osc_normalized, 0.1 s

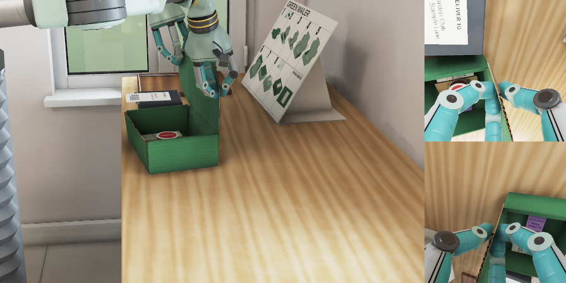R 639 -154 966, 24 22 -95, -88 46 -12, 0, tips 0 -10 147, 6 3 146, -5 6 146. L 634 151 965, 24 -21 -95, 88 47 12, 1, tips 0 11 146, 7 -2 146, -4 -5 146. Base. Camera 237 -1470 1355, 27 90 -34, 96 -29 0

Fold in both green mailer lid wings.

[-0.017, 0.010, 0.000, 0.005, 0.010, -0.055, 1.00, 0.000, 0.000, 0.000, 0.000, 0.000, 0.000, 0.000, 0.000, 0.000, -0.016, -0.008, 0.000, -0.005, 0.015, 0.055, 1.00, 0.000, 0.000, 0.000, 0.000, 0.000, 0.000, 0.000, 0.000, 0.000, 0.000, 0.000, 0.000]
